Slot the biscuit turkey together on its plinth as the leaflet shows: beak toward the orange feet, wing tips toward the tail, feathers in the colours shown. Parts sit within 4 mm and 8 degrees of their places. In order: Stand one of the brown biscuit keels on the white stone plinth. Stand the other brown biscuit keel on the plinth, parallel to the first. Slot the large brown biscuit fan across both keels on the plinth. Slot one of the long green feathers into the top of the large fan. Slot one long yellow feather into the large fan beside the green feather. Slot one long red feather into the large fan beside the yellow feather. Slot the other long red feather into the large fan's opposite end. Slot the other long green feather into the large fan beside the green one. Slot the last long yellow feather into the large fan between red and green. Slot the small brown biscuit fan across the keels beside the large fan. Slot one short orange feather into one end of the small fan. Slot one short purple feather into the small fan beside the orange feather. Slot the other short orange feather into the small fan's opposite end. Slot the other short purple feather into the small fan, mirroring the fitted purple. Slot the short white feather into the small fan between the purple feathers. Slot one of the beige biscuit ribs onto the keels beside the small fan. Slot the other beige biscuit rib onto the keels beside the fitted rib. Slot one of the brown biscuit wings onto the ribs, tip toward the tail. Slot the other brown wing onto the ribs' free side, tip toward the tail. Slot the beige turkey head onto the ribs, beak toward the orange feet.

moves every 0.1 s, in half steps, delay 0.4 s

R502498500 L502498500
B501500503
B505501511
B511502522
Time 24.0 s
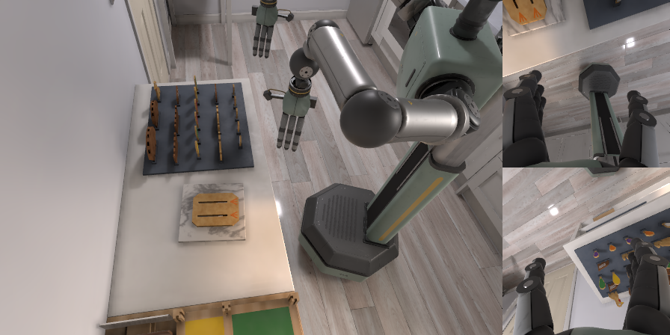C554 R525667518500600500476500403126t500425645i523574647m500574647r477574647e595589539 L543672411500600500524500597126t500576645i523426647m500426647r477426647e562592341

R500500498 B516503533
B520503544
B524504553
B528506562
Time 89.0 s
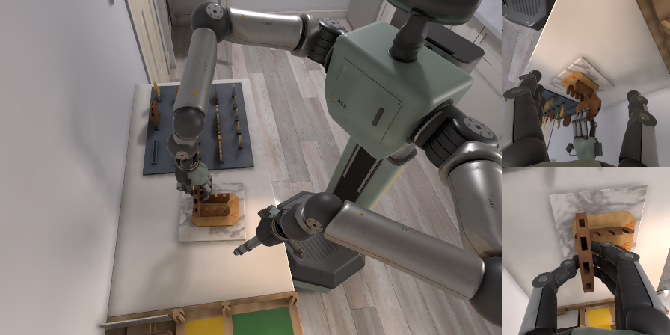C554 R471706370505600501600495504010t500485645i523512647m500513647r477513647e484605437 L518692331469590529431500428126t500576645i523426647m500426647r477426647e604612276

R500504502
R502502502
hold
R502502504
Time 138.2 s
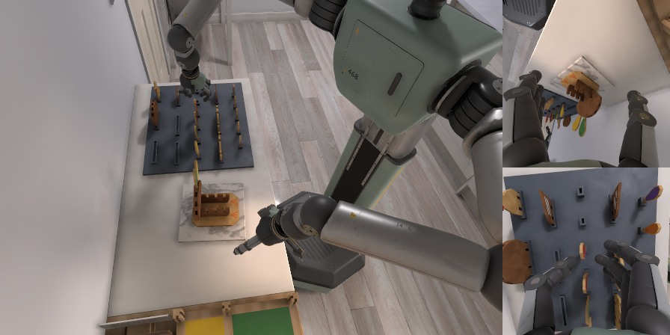C554 R458705482497594533599499512028t500476645i523535647m500521646r477534647e495598507 L517692332469591529431500428126t500576645i523426647m500426647r477426647e600599276

R504516500
R504504500
hold
hold
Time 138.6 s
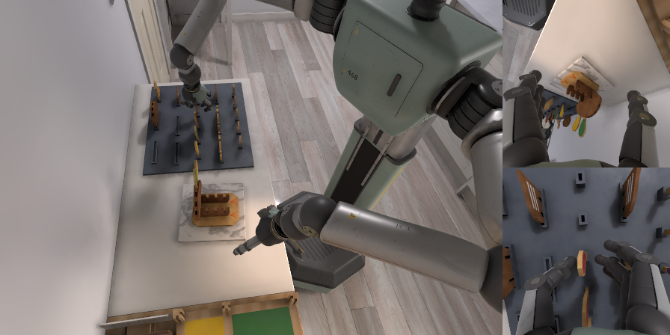C554 R457720483497594535599499513028t500476645i523535647m500521646r477534647e492605504 L517692332469591529431500428126t500576645i523426647m500426647r477426647e601600276

hold
hold
R502496498
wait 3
Rt500506501m500493498
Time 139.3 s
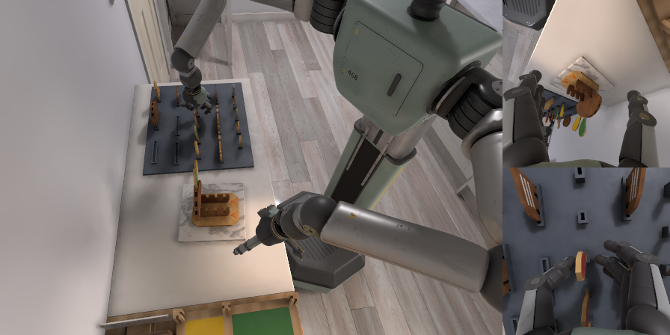C554 R457722483496594534599499513028t500476645i523535647m500521646r477534647e492606503 L517692332469591529431500428126t500576645i523426647m500426647r477426647e601600276

Rm500491497
Rt500507501
Rt500508499m500493498
Rm500494499
Rt500504500m500494499
Rt500502500m500494499
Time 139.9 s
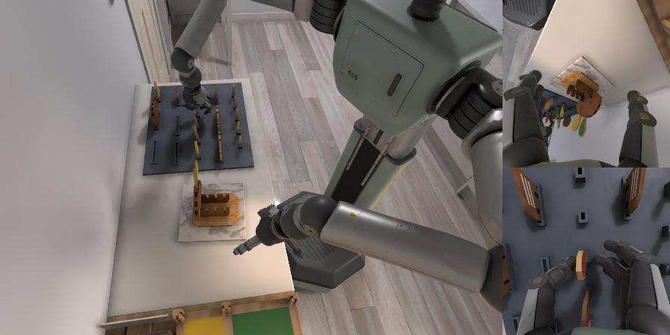C554 R457722483496594534599499513019t500479645i523535647m500516645r477534647e491605503 L517692332469591529431500428126t500576645i523426647m500426647r477426647e601600276

Rm500494498
Rt500502500m500493498
Rt500503499m500493497
Rt500505499m500492497
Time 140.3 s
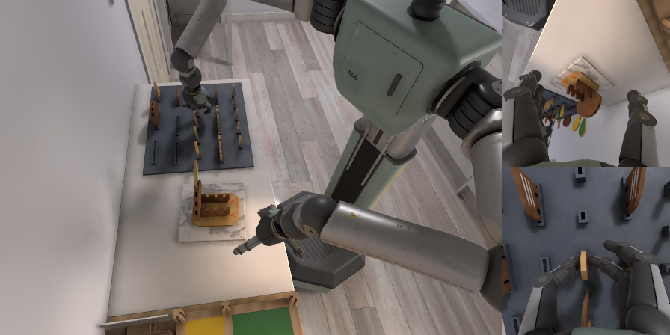C554 R457722483496594534599499513005t500486645i523535647m500508643r477534647e491605503 L517692332469591529431500428126t500576645i523426647m500426647r477426647e601600276

Rt500507498m500492496
R504494500t500508498
R504480500t500509497
R502460500
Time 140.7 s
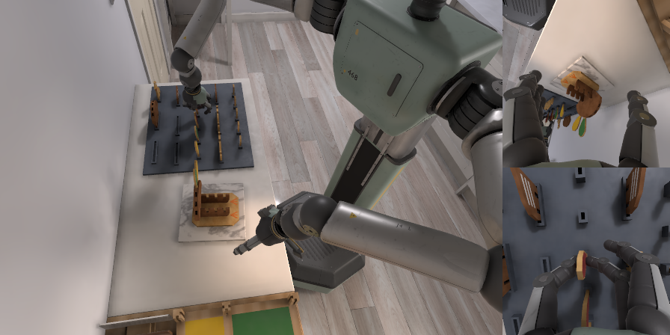C554 R457722483496594534599499513002t500485646i523535647m500505643r477534647e491605503 L517692332469591529431500428126t500576645i523426647m500426647r477426647e601600276

R502438496496502500500
R501422492492502501500
R503416488490502501500
R504418485488500499500
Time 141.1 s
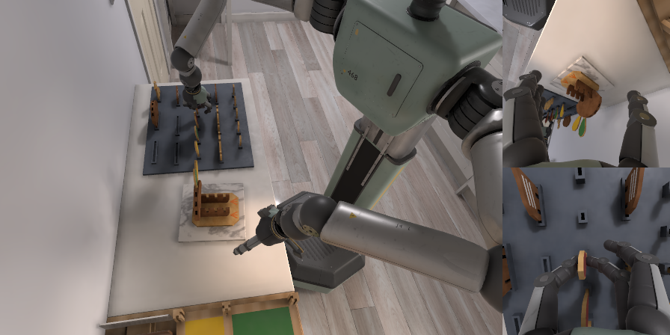C554 R457721483496594534599499513001t500487646i523535647m500505643r477534647e492605503 L517692332469591529431500428126t500576645i523426647m500426647r477426647e601600276

R507434469482502500500
R507454451478502502500
R509472435476502503500
R512484424472504501500e502492502
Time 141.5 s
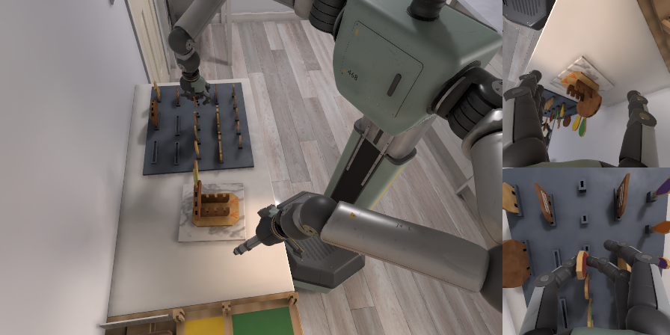C554 R457706481496596529599501512001t500487645i523535647m500506643r477534647e497601511 L517692332469591529431500428126t500576645i523426647m500426647r477426647e601600276

R516492422470504501500
R516492422470504503500
R516492424470504503500
R516490424468502502500
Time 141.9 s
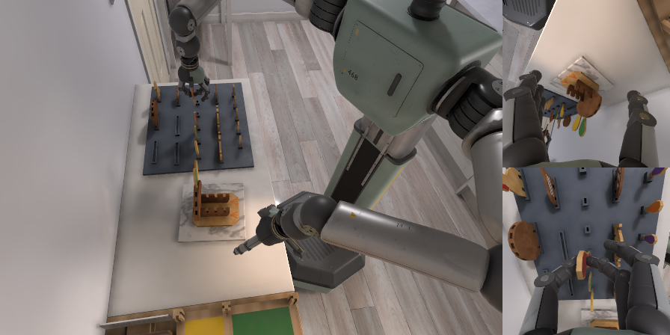C554 R458695471494599514599504511001t500487645i523535647m500506643r477534647e501600516 L517692332469591529431500428126t500576645i523426647m500426647r477426647e601600276

R514490424468502502500
R512490422470504503500
R511490420470502503500
R511490420470502503500
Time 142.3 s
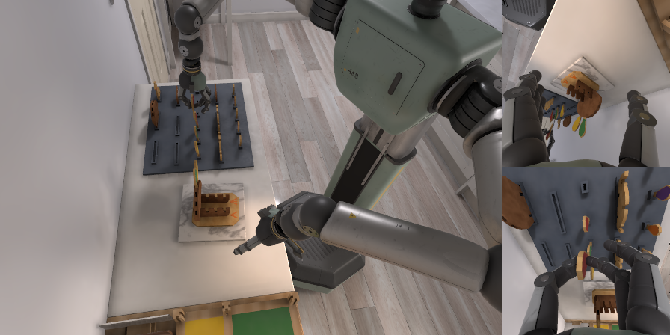C554 R460694454493599493599508506001t500487645i523535647m500506643r477534647e503599518 L518692332469591529431500428126t500576645i523426647m500426647r477426647e600599276

R514492422470504503500
R516498422470504501500
R520508423470502501500
R522518425472502503500e484508486
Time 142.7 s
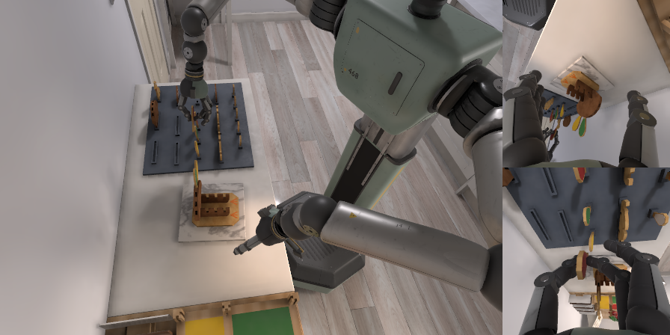C554 R462692436491595471599511503001t500487645i523535647m500506643r477534647e504600519 L517692332469591529431500428126t500576645i523426647m500426647r477426647e600599276

R524524429474502503500
R525526433474502503500
R524528441480502502500
R519524450488502501500
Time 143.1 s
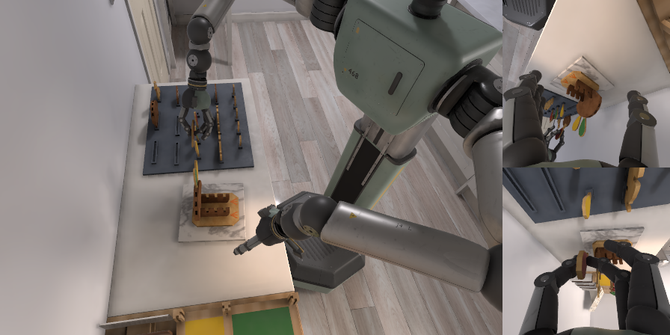C554 R465692418488587451599512498001t500487645i523535647m500506643r477534647e503602517 L517692332469591529431500428126t500576645i523426647m500426647r477426647e600599276

R512518460
R507514471498500502500
R504508485e486500481
hold
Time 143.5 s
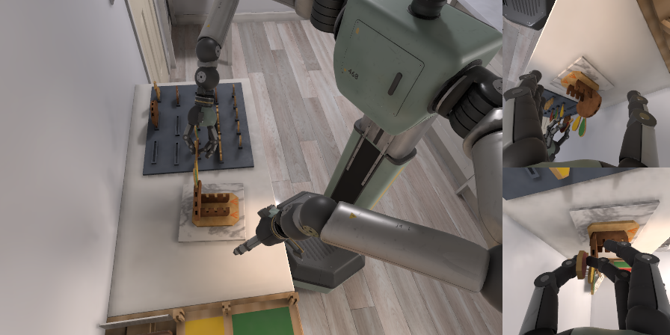C554 R469697403486577438599513494001t500487645i523535647m500506643r477534647e499605513 L517692332469591529431500428126t500576645i523426647m500426647r477426647e600599276

hold
hold
hold
hold
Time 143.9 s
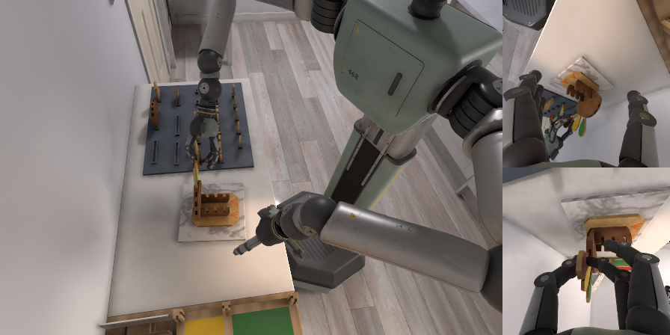C554 R470701397485575436599513493001t500487645i523535647m500506643r477534647e495607507 L517692332469591529431500428126t500576645i523426647m500426647r477426647e600600276

hold
R502500500
hold
R502498502
hold
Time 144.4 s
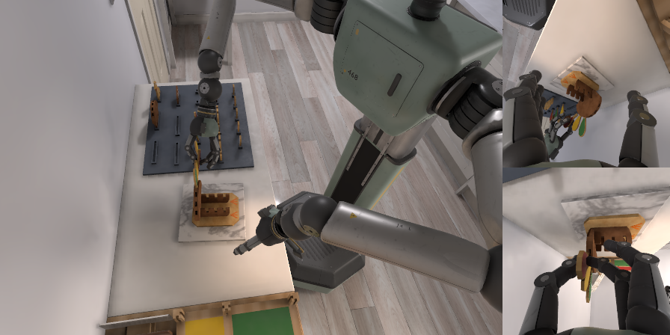C554 R470701397485575436599514493001t500487645i523535647m500506643r477534647e494607507 L517692332469591529431500428126t500576645i523426647m500426647r477426647e601600276

hold
hold
hold
hold
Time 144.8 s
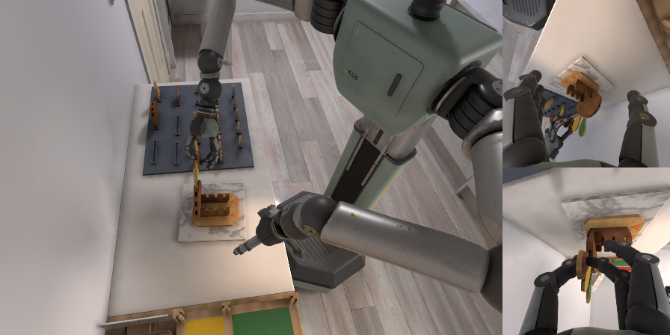C554 R470701397485575436599514493001t500487645i523535647m500506643r477534647e494607507 L517692332469591529431500428126t500576645i523426647m500426647r477426647e601600276

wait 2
R500500500500496496500
R500502500501492494500
R498502500501490494500
R498502500501490494500
R500502498502494496500
R502502498
R504502496
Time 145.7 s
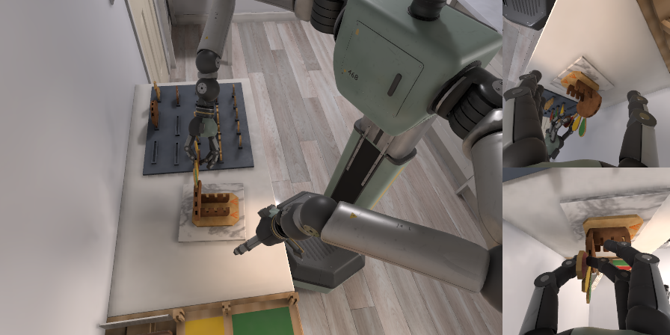C554 R470701397489576436599511496001t500487645i523535647m500506643r477534647e494606507 L518692332469591529431500428126t500576645i523426647m500426647r477426647e601600276

R504502496
hold
R502500498
hold
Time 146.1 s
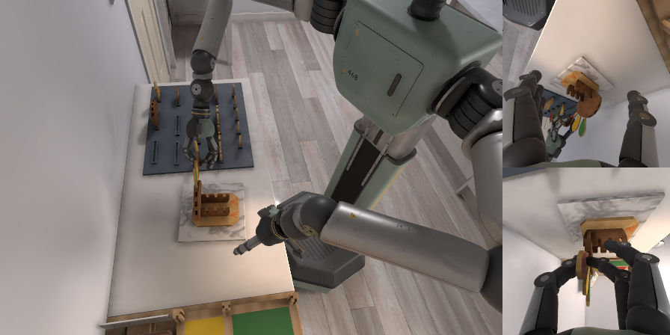C554 R470702397494577436600508501001t500487645i523535647m500506643r477534647e493606505 L517692332469591529431500428126t500576645i523426647m500426647r477426647e601600276

hold
hold
hold
hold
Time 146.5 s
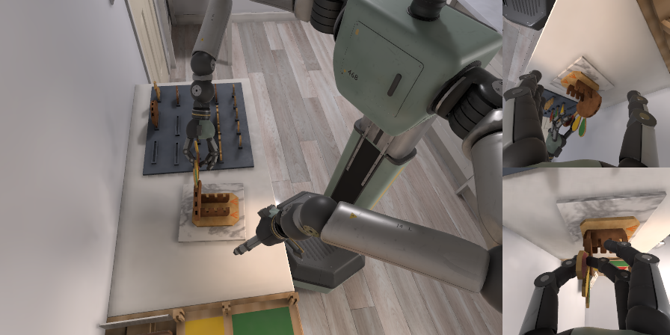C554 R470703396494577436600508501001t500487645i523535647m500506643r477534647e492607504 L517692332469591529431500428126t500576645i523426647m500426647r477426647e601600276

R504498502
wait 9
R502496498
hold
R502498498
hold
R504500498
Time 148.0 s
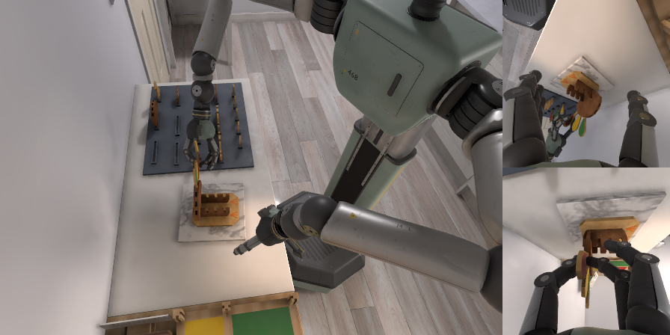C554 R470703396494577436600508501001t500487645i523535647m500506643r477534647e492607504 L517692332469591529431500428126t500576645i523426647m500426647r477426647e601600276

hold
R502500498
R502500496
R501500494
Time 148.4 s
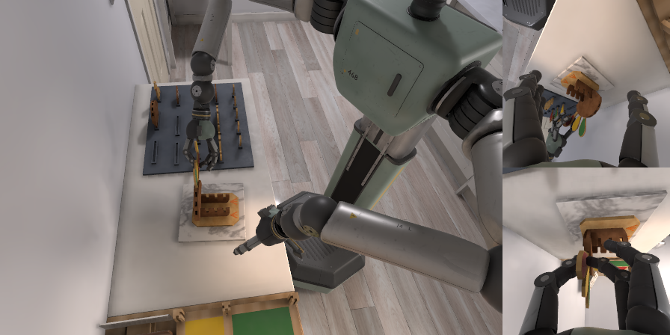C554 R470703395494577436600508501001t500487645i523535647m500506643r477534647e492607504 L517692332469591529431500428126t500576645i523426647m500426647r477426647e601600276

R501502494
R503502494
R503502492
R503502492
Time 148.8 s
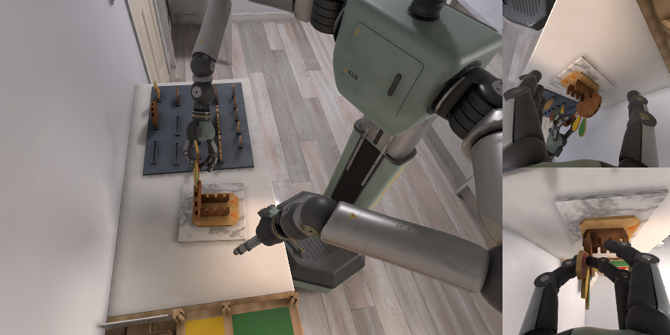C554 R470703395494577436600508501001t500487645i523535647m500506643r477534647e492607503 L517692332469591529431500428126t500576645i523426647m500426647r477426647e601600276

R503502492
R503502494
R503502494
R503502494
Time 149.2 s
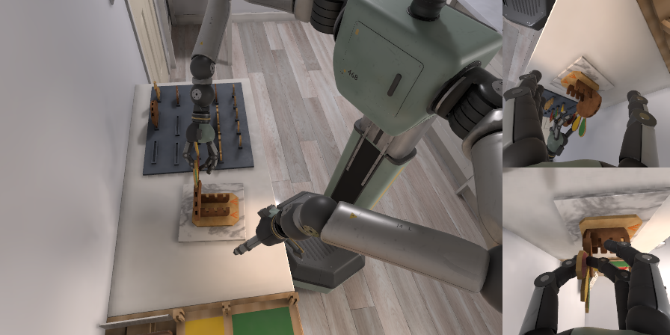C554 R470704393494577436600508501001t500487645i523535647m500506643r477534647e491607502 L517692332469591529431500428126t500576645i523426647m500426647r477426647e601600276

R503502494
R501502494
R501500494
R502500496
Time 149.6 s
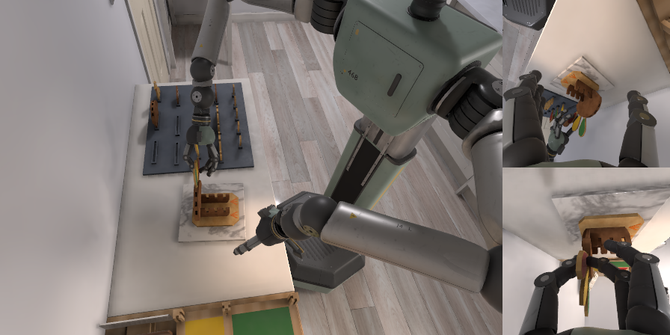C554 R470705391494577436600508501001t500487645i523535647m500506643r477534647e490608500 L517692332469591529431500428126t500576645i523426647m500426647r477426647e601600276

R504500498
hold
hold
hold
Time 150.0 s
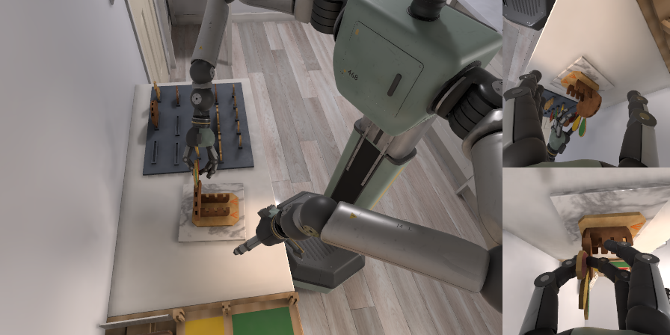C554 R470706390494577436600508501001t500487645i523535647m500506643r477534647e489608499 L517692332469591529431500428126t500576645i523426647m500426647r477426647e601600276

hold
hold
hold
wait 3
Rt500493500m500505501
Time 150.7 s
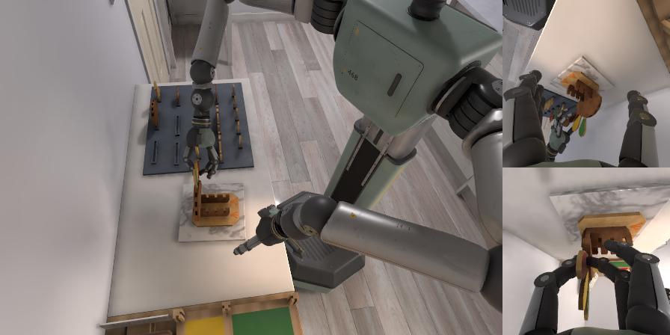C554 R470706390494577436600508501001t500487645i523535647m500506643r477534647e489608498 L517692332469591529431500428126t500576645i523426647m500426647r477426647e601600276

Rt500495498m500504499
Rt500495498
Rt500494499m500505500
Rt500491501m500508503
Rt500493501m500509503
Rt500496501m500508503
Rm500506502
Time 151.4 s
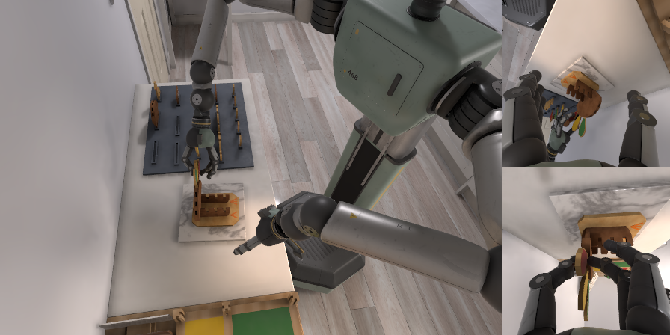C554 R470706390494577436600508501009t500482644i523535647m500509642r477534647e489608498 L517692332469591529431500428126t500576645i523426647m500426647r477426647e601600276

hold
hold
R502488516
R500478536
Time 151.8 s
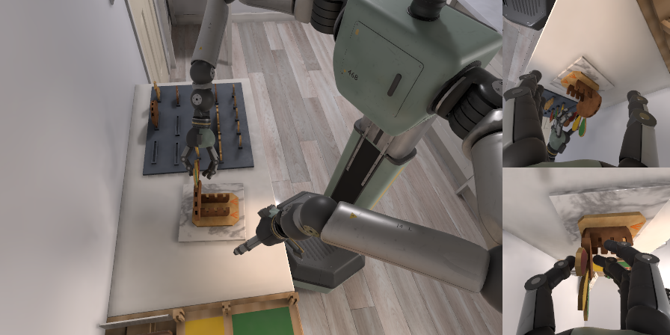C554 R470706390494577436600508501025t500476645i523535647m500519645r477534647e489608498 L518692332469591529431500428126t500576645i523426647m500426647r477426647e601600276

R499466561
R496460577
R493468583498498498500e547484565
R487482586498496496500
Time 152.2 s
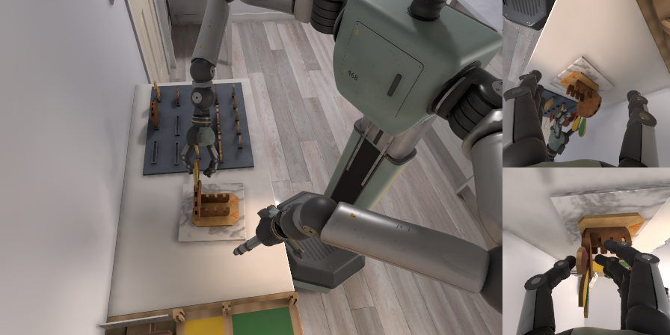C554 R470704392494577436600508501028t500475645i523535647m500521646r477534647e490608499 L517692331469591529431500428126t500576645i523426647m500426647r477426647e601600276

R484492590496494496500
R480496593496494496500
R480496593495494494500
R480496591495494494500
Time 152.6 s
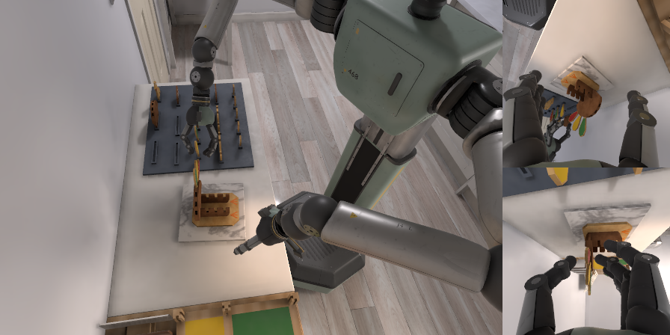C554 R469698409495576435600507501028t500475645i523535647m500521646r477534647e499605514 L518692332469591529431500428126t500576645i523426647m500426647r477426647e601599276

R482498591496494496500
R486500588496496496500
R490506588496496496500
R491510587496494496500
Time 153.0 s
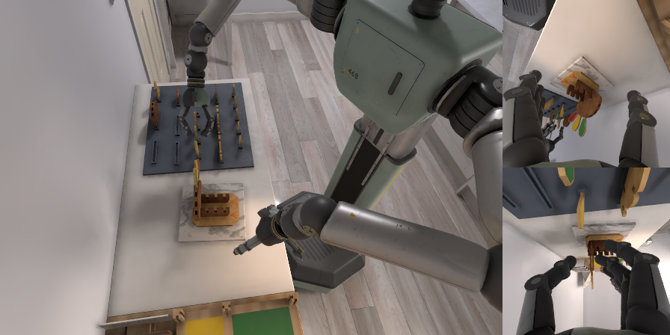C554 R464697429501574432600504506028t500475645i523535647m500521646r477534647e510604524 L517692332469591529431500428126t500576645i523426647m500426647r477426647e600599276

R494514589496494496500
R494516589496496496500
R493526581498496496500
R494540569498496498500
